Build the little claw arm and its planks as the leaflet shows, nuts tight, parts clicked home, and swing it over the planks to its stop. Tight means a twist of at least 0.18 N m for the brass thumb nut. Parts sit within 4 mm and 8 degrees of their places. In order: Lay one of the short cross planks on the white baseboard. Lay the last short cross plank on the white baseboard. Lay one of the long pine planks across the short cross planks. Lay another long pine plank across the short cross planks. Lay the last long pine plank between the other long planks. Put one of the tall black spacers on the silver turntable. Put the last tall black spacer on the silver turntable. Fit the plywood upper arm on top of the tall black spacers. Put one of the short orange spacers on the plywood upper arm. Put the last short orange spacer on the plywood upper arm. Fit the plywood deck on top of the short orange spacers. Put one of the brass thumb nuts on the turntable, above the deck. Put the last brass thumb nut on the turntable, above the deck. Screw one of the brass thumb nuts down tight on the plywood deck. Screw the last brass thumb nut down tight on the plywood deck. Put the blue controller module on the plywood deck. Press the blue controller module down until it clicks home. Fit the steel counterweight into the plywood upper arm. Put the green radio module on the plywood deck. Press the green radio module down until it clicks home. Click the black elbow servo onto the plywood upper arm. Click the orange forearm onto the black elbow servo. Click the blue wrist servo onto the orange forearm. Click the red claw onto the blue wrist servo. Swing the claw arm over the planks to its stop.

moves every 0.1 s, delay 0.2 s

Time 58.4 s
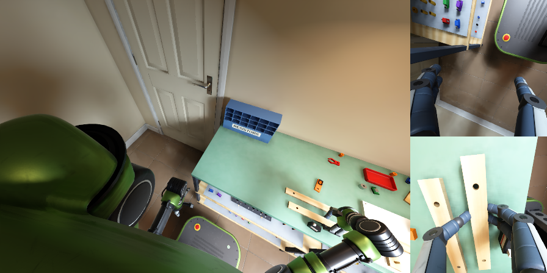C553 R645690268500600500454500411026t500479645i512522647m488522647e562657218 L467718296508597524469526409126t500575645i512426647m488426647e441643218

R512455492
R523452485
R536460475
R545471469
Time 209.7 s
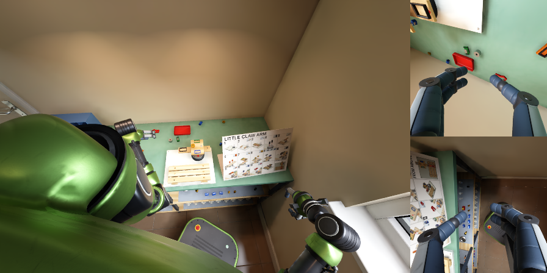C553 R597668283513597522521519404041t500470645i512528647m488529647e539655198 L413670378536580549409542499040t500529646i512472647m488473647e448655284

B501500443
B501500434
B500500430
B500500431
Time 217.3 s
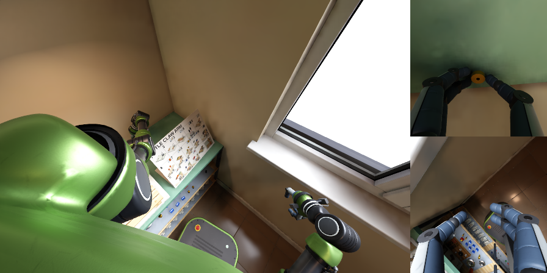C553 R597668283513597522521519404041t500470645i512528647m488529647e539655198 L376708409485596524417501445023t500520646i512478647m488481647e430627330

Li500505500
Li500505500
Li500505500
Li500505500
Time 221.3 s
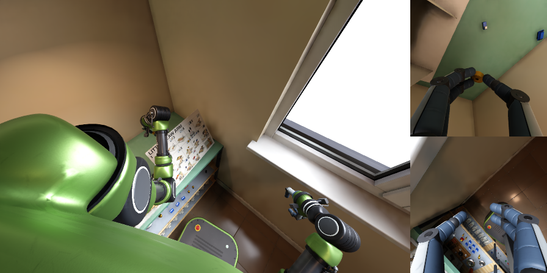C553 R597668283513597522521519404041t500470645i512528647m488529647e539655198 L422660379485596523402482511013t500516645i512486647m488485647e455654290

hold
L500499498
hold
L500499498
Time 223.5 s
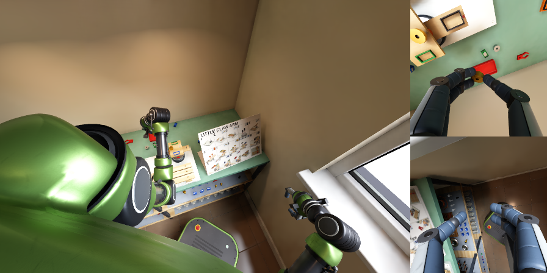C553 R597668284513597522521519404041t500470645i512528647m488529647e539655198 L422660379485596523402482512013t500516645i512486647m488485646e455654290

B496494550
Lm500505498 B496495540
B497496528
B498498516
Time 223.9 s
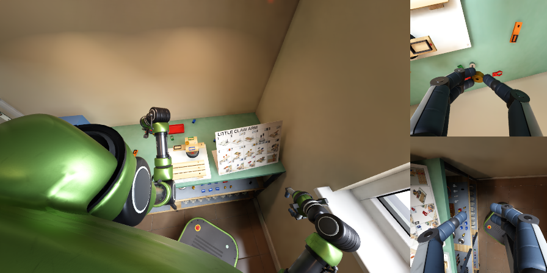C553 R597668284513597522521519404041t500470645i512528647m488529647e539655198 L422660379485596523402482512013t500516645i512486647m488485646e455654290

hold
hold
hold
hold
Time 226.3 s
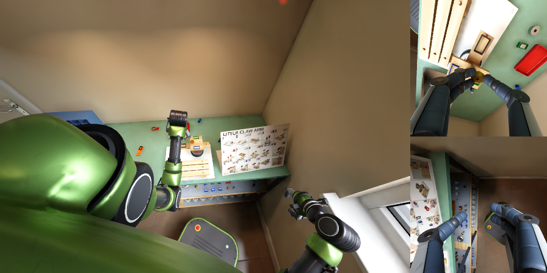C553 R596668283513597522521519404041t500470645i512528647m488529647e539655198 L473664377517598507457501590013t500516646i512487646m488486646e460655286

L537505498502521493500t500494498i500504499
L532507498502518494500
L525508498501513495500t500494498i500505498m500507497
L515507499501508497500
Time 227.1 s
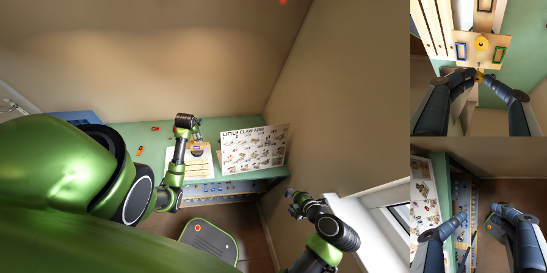C553 R596668283513597522521519404041t500470645i512528647m488529647e539655198 L491668377528596501492501600013t500516645i512487646m488486646e461656284

hold
hold
L499499499
hold
L499499500
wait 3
L498500499497500494500
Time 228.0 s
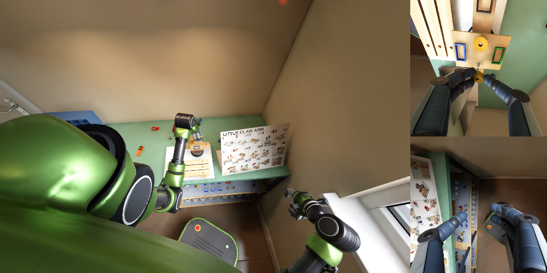C553 R596668283513597522521519404041t500470645i512528647m488529647e539655198 L491668377528596501491501600013t500516646i512487646m488486646e461656285

L497501499494500488500
L496502500492499484500
L496503500492499484500
L497502500495500489500
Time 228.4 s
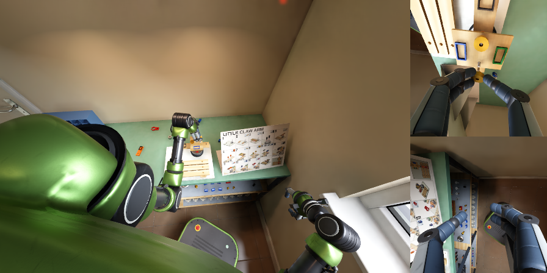C553 R596668283513597522521519404041t500470645i512528647m488529647e539655198 L490668377539592496492507599013t500516646i512487646m488486646e460655286

L499501499497500494500
L500499499
hold
hold
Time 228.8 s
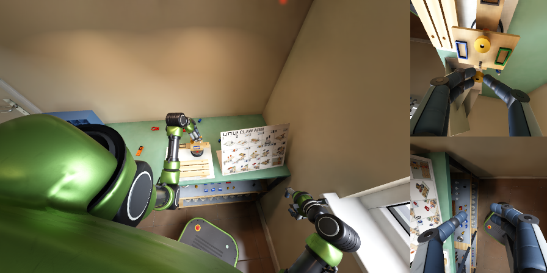C553 R597668283513597522521519404041t500470645i512528647m488529647e539655198 L490669377548588492492513599013t500516646i512487646m488486646e459655287

L500502499499500498500
L500504499498500497500
L500507499
L500508499
L500508499
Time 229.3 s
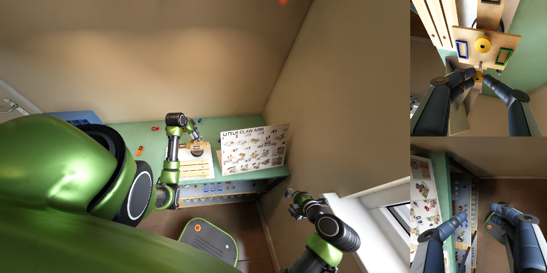C553 R596668283513597522521519404041t500470645i512528647m488529647e539655198 L490670377549587491492514599013t500516646i512487646m488486646e459655287

L500507499
hold
hold
hold
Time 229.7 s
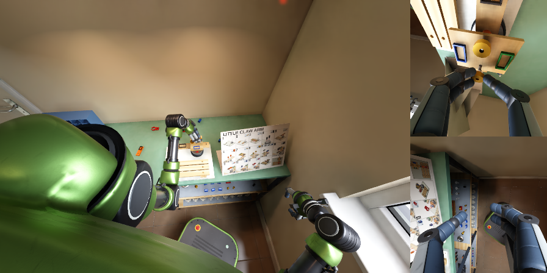C553 R596668283513597522521519404041t500470645i512528647m488529647e539655198 L490673377550586490493515599013t500516646i512487646m488486646e458655286

hold
L500500499500501500500
L500502499499501499500
L500504499
L500505499
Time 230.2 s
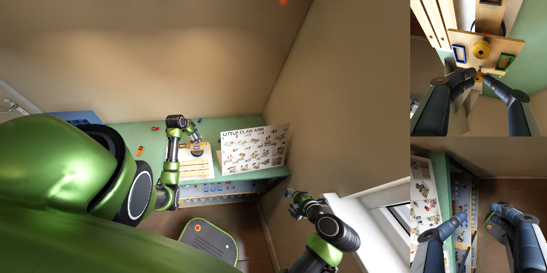C553 R596668283513597522521519404041t500470645i512528647m488529647e539655198 L490673377550586490493516599013t500516646i512487646m488486646e458655286

L499505499
L499506499
L500499499t500494498i500504499m500507497
hold
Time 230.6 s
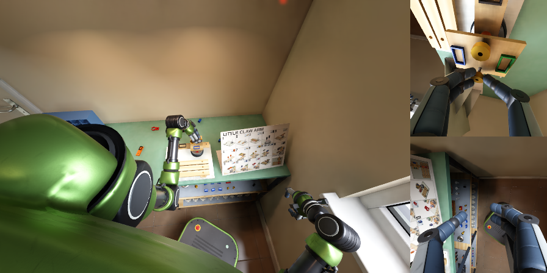C553 R596668284513597522521519404041t500470645i512528647m488529647e539655198 L490675377551586489494516598012t500516645i512487646m488485646e458655286

hold
hold
hold
L500499499
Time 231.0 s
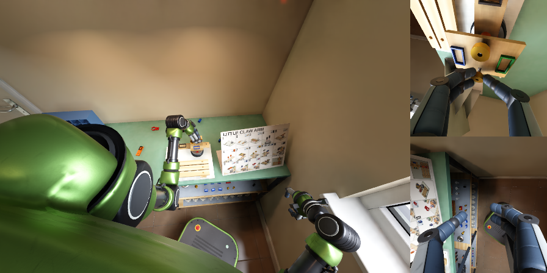C553 R597668283513597522521519404041t500470645i512528647m488529647e539655198 L490674377551586489494516598012t500516645i512487646m488485646e458655286

Lt500496499i500502500m500506498
L499498499
L498495499i500502499
L499495499i500503499
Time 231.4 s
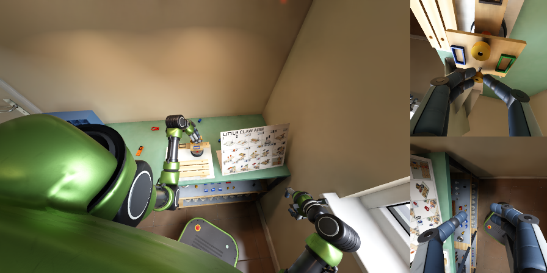C553 R596668283513597522521519404041t500470645i512528647m488529647e539655198 L490674377551586489494516598013t500516645i512487647m488485646e458655286

hold
L500498499
hold
hold
hold
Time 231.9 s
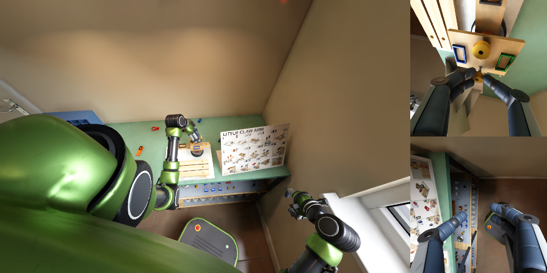C553 R596668283513597522521519404041t500470645i512528647m488529647e539655198 L490673377551586489494516598012t500516646i512487646m488485646e458655286

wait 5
L500501499500500498500
L499503499499499495500
L499505499498499495500
L499505499
L500506499
L500507499
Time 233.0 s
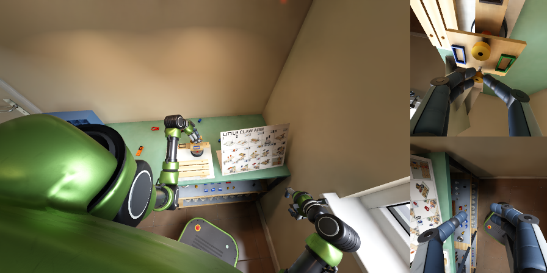C553 R596668283513597522521519404041t500470645i512528647m488529647e539655198 L490674377554583488494518598012t500516646i512487646m488485646e458655286

L500499499i500503499
Lt500495498m500507497
hold
hold
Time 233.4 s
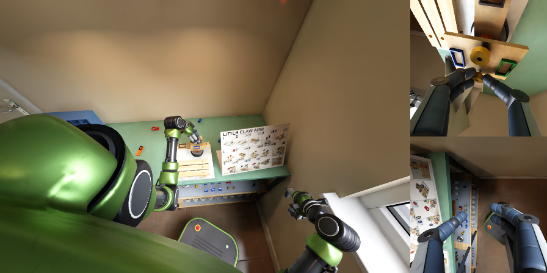C553 R597668283513597522521519404041t500470645i512528647m488529647e539655198 L490675377555583488494519598012t500516645i512487646m488485646e458655286

hold
hold
L500498499500500499500t500497499m500506497
L499496500i500502499m500506498
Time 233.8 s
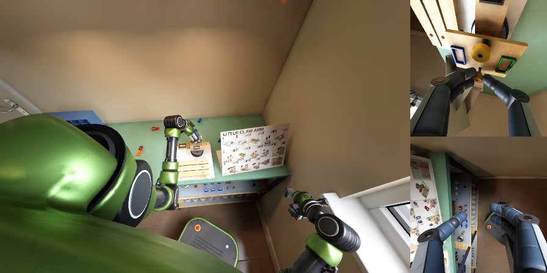C553 R596668283513597522521519404041t500470645i512528647m488529647e539655198 L490674377555583488494518598012t500516645i512487646m488485646e458655286

hold
hold
hold
hold
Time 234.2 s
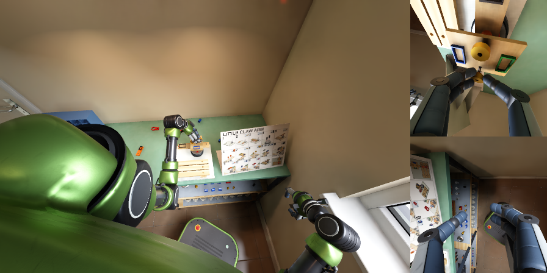C553 R596668283513597522521519404041t500470645i512528647m488529647e539655198 L490673377555582488494519598012t500516645i512487646m488485646e458655286

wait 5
L500500498499501498500
L500502497498501494500
L500503497498500492500
L499504498
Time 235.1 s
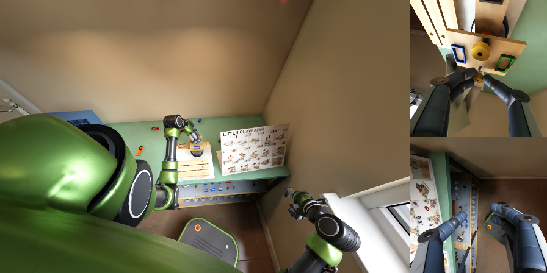C553 R596668283513597522521519404041t500470645i512528647m488529647e539655198 L490674377556582487495519598012t500516645i512487646m488485646e457655287

L499505499499500497500
L500506499
L500507499
L500498499t500496499m500507497
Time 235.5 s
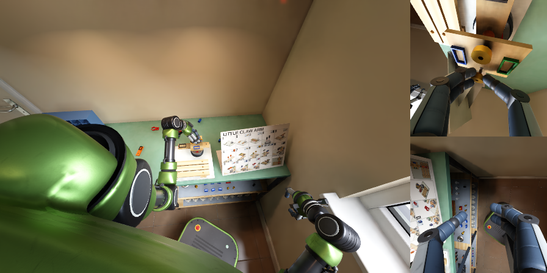C553 R597668283513597522521519404041t500470645i512528647m488529647e539655198 L490675377562577486496521598012t500516645i512487646m488485647e457655286

Lt500495498i500503499m500506498
Li500503499
Lt500496498
Lt500496499
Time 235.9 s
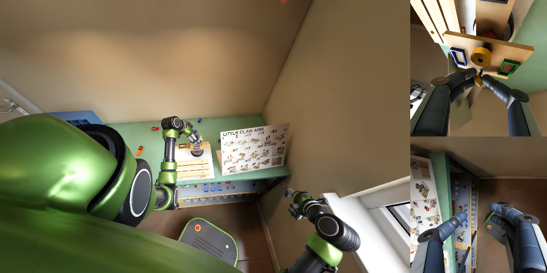C553 R597668283513597522521519404041t500470645i512528647m488529647e539655198 L490675377562577485496522598009t500514644i512489646m488486646e457655286

hold
L500498499t500498500i500501500
L500496501500499500500
L499495501
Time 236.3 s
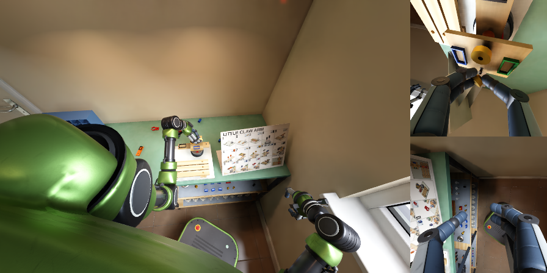C553 R596668283513597522521519404041t500470645i512528647m488529647e539655198 L490675377561577485496522598009t500513644i512489645m488485646e457655286

Lt500496499
hold
L500499499
hold
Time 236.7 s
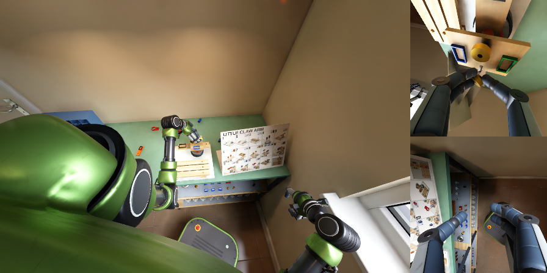C553 R596668283513597522521519404041t500470645i512528647m488529647e539655198 L490674377562577486495522598009t500514645i512489646m488486646e457655286

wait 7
L500496501
L500493505
L500491514500499500500
L500492523499498500500
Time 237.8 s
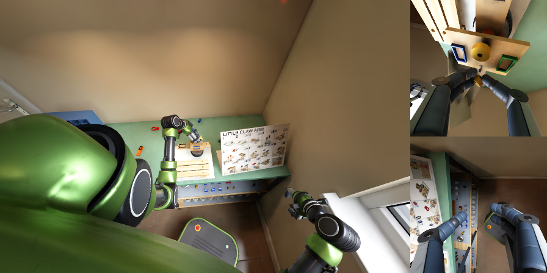C553 R596668283513597522521519404041t500470645i512528647m488529647e539655198 L490673378562577486495522598009t500513645i512489646m488485646e457655288

L500494531498497501500
L500496536497497502500
L500498539496496502500
L500498541496496502500
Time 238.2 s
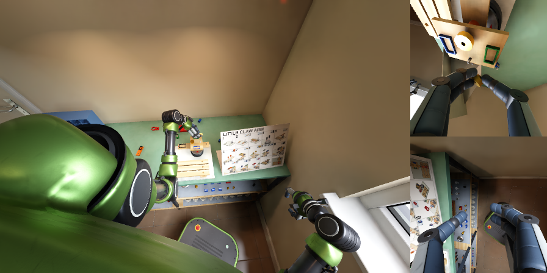C553 R597668283513597522521519404041t500470645i512528647m488529647e539655198 L490671388561578486492524597009t500513645i512489646m488485646e457652297

L499501542496496502500t500496498i500502499m500506498
L500504541497496502500t500495498
L500514536497495502500i500503499m500507498
L500524530497495502500t500495498
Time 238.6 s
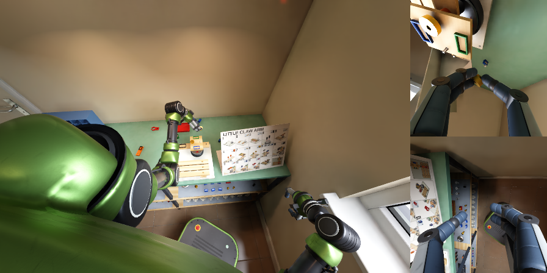C553 R596668283513597522521519404041t500470645i512528647m488529647e539655198 L490671402560578484488529595008t500513644i512490645m488485647e457646311

L500533521496495502500
L500538513496495503500m500508497
L500541506496495503500
L500542502497495502500
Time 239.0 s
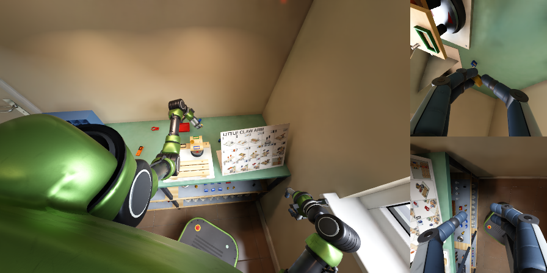C553 R596668283513597522521519404041t500470645i512528647m488529647e539655198 L490682411560579483482534592008t500513644i512490645m488486647e458641318

L500542500498496502500
L500540499
L500535498499499501500
L500529498
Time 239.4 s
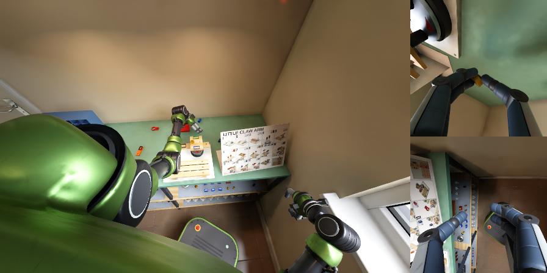C553 R596668283513597522521519404041t500470645i512528647m488529647e539655198 L490696412559579483477536590008t500513644i512490645m488486647e459641319

L500522498
L500517499t500496499i500501500m500507497
L500512499t500497499i500500501
L500509499
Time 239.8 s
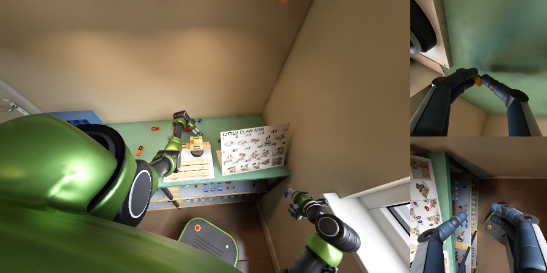C553 R596668283513597522521519404041t500470645i512528647m488529647e539655198 L490706412558579482477537590008t500513644i512490645m488486647e459640320

L500506499m500506498
L500504499
L500502499
hold
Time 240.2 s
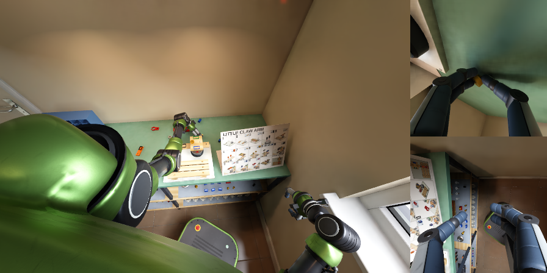C553 R596668283513597522521519404041t500470645i512528647m488529647e539655198 L490708412558579483477537590008t500513644i512490646m488485647e459639321

Li500502499m500508497
Lt500497499i500503498
Lt500496499m500509496
Lt500497499i500502499m500507497
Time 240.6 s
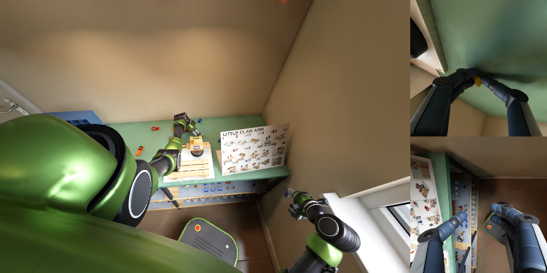C553 R596668283513597522521519404041t500470645i512528647m488529647e539655198 L490708412558579483477537590007t500512644i512490646m488485647e459639321

L500500498500500500500t500499500i500501500m500502499
L500498498501500500500t500501500i500499501m500499500
L500491498501500502500t500503500i500497500m500498500
L501483499502500506500t500504500i500496500m500497500
